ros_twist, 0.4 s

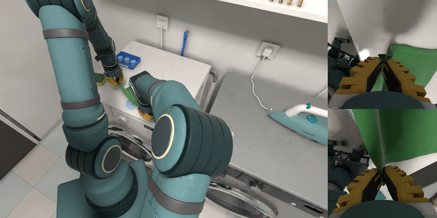R 255 357 103, 10 5 -99, 90 42 11, 2. L 147 592 104, 2 1 -100, 90 43 2, 2. Camera 179 -33 687, 19 55 -81, 95 -31 1

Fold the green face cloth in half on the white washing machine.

right_twist: {linear: {x: 0.152, y: 0.067, z: 0.019}, angular: {x: -0.03, y: 0.08, z: 0.00}}
right_gripper: {position: 0.002}
left_twist: {linear: {x: 0.153, y: 0.064, z: 0.017}, angular: {x: -0.01, y: 0.02, z: 0.00}}
left_gripper: {position: 0.002}
